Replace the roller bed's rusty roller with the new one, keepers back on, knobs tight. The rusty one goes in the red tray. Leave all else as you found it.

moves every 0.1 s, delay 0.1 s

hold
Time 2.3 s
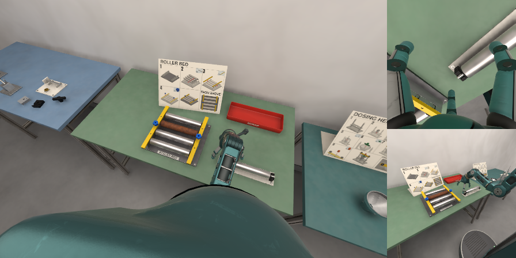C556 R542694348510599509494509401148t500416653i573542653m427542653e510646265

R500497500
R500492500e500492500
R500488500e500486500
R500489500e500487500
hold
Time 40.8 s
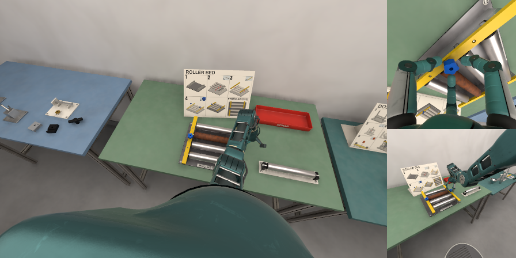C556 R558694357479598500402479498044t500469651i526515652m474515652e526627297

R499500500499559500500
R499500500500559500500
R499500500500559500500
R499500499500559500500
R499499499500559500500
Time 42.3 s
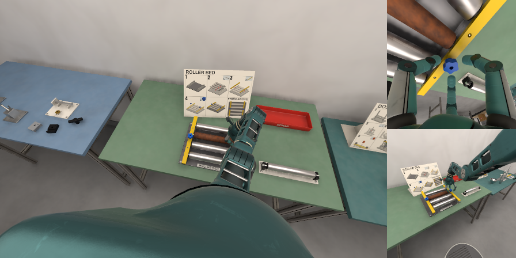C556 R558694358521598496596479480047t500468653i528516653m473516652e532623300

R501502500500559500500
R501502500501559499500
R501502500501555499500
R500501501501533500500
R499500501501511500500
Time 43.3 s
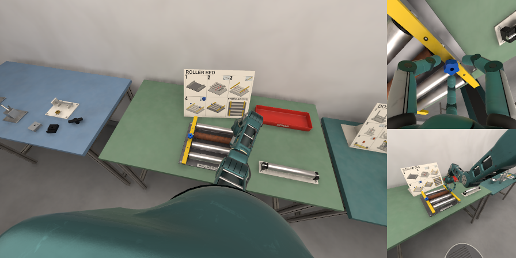C556 R558695358504598480516479404047t500468652i528516653m473516652e528629294

R500500500500486500500t500512500i489494500m510494500
R500500499500467500500t500504499i495497498m504498499
R499500498499450500500t500514492i482490489m517490490
R499501498499443500500t500527483i469482475m531482476
R500500498500441501500t500532479i464479469m536479470
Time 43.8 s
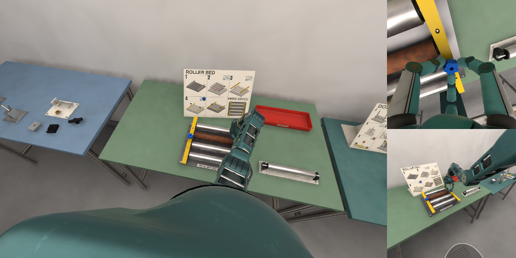C556 R558695357514598483558478422028t500477653i518511652m481511652e529627296

R500499497499441501500t500533479i463479468m537478468
R500499497499441500500t500533479
R500499497499441500500m537478468
R501498497499441500500
R502498497499441500500
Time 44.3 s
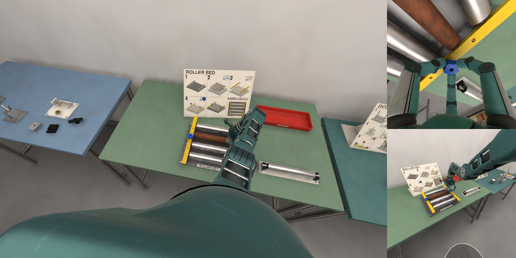C556 R558695357521598504596479519025t500479651i517510651m482511651e532620301

R502499498499442499500
R502499498500442499500
R503498498500441499500
R503499499500441499500
R503499499500441499500
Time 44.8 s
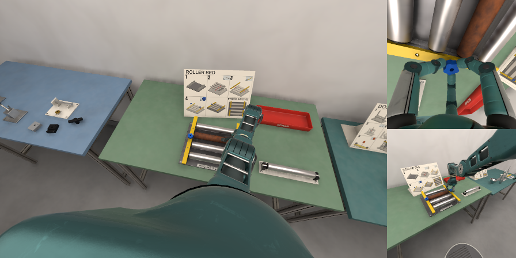C556 R558695357505598520525479594025t500479651i517510651m482511651e532617305

R503499500500441499500
R503499500500441499500
R503499501501441499500
R502499501501441499500
R501499502501441500500
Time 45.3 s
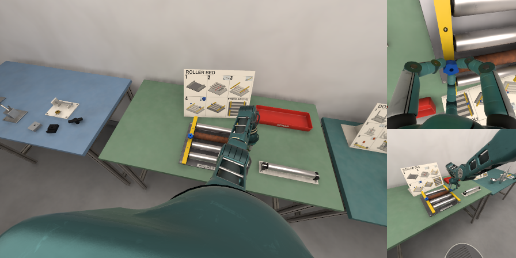C556 R558695357484598513427479565024t500479651i517510650m482511651e528622302

R501500502500441500500i464479470m537477467
R500500502501441500500
R498500502501440500500
R498500502501441500500
R499500502501445500500m537477467
